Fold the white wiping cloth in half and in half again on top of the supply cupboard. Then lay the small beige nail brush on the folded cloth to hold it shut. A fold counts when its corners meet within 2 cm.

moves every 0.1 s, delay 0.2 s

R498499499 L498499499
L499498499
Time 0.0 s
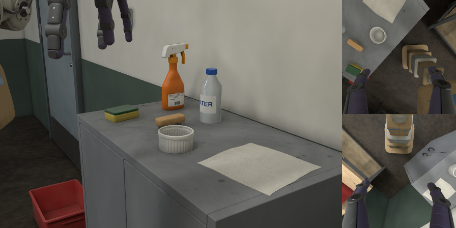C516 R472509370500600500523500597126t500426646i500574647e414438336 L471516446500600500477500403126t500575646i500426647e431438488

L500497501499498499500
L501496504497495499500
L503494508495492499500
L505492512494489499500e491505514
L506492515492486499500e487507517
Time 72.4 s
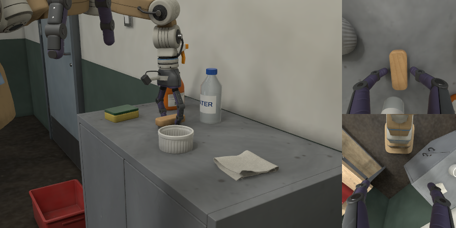C516 R472509370500600500523500597126t500426646i500574647e414438336 L499579510504600497442505582047t500532646i500468646e445492517

Lt500495500i500505500
Lt500496500i500505500
Lt500496500i500504500
Lt500496500i500504500
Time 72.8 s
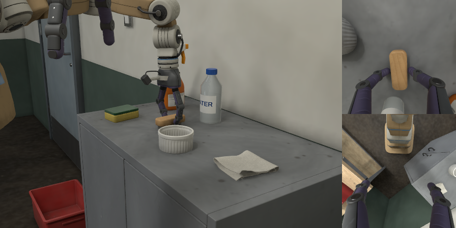C516 R472509370500600500523500597126t500426646i500574647e414438336 L499579510504600497442505582035t500526646i500474646e445492517

Lt500498499i500503499
Lt500494498i500509497
Lt500490497i500515495
Li500516495
Lt500489497
hold
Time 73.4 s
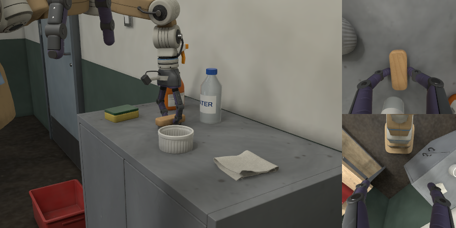C516 R473509370500600500523500597126t500426646i500574647e414438336 L499579510504600497442505582031t500524646i500476646e445492517

hold
L499484499
L499470498500499500500
L501459493e503484496
L505456485500497500500e508471490
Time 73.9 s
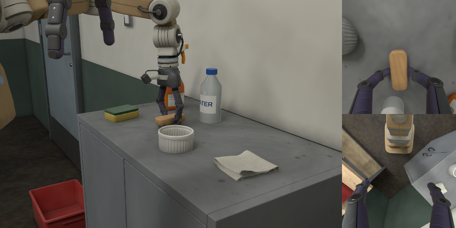C516 R473509370500600500523500597126t500426646i500574647e414438336 L499574510504600497442505582031t500524646i500477646e445491517

L513466471500494500500e517470483
L519482459500491501500e525478477
L523492451500490501500e531485472
L523497451500490500500e530489470
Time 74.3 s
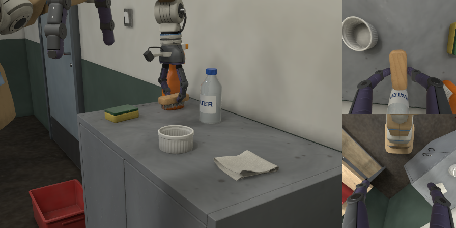C516 R472509370500600500523500597126t500426646i500574647e414438336 L503560501505600497437505577031t500524646i500477646e451480511

L522498450499490500500
L522498450499490500500
L523498450499491499500
L522499450500491499500
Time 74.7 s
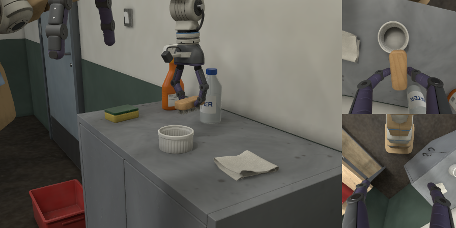C516 R473509370500600500523500597126t500426646i500574647e414438336 L514559479504600498426504567031t500524646i500477646e464476496

L522500451500490499500
L523502451499490499500
L521506453499490499500
L520510455500491499500
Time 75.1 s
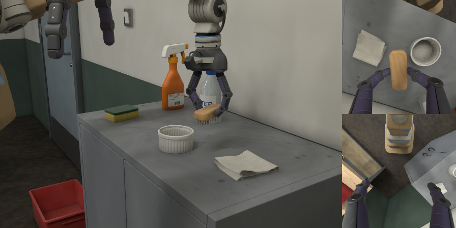C516 R473509370500600500523500597126t500426646i500574647e414438336 L525560458504600499417504555031t500524646i500477646e475477477

L518512461500492499500
L515512467500493499500
L511511473500495499500
L508509479500496499500e502516464
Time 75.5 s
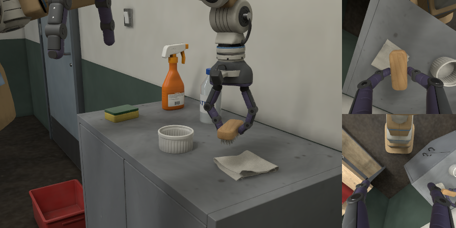C516 R473509370500600500523500597126t500426646i500574647e414438337 L535566438504600499409504542031t500524646i500477646e481484455

L504504488
hold
hold
L497499500
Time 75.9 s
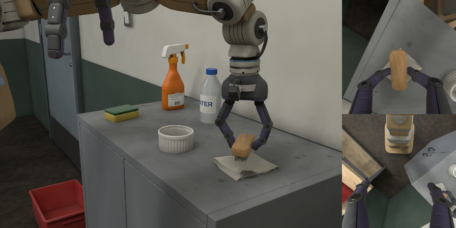C516 R473509370500600500523500597126t500426646i500574647e414438337 L538568432504600499408504539031t500524646i500477646e481488445

hold
hold
hold
L495499500
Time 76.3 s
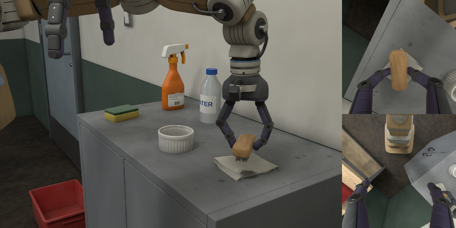C516 R473509370500600500523500597126t500426646i500574647e414438337 L538569432505600499408505539031t500524646i500477646e481488446

hold
hold
hold
hold
